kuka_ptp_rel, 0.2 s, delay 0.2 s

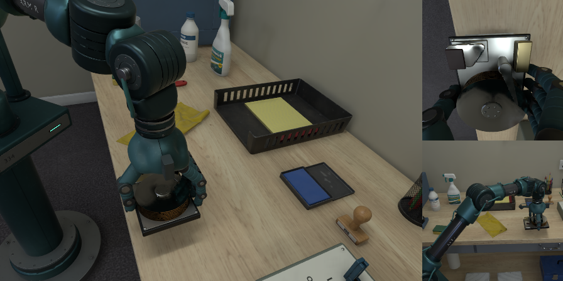R joints 11 45 60 0 72 -55, 726 -139 83, 6 -1 -100, 72 70 3, 96, tips 0 -59 145, 35 55 147, 12 55 147, -12 56 147, -35 56 147. Camera 897 -433 483, -23 75 -62, 93 36 9

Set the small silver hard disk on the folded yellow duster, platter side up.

PTP_REL {A1 -3.13, A2 -2.96, A3 5.94, A4 0.47, A5 -2.49, A6 10.37}
GRIP(81.4)
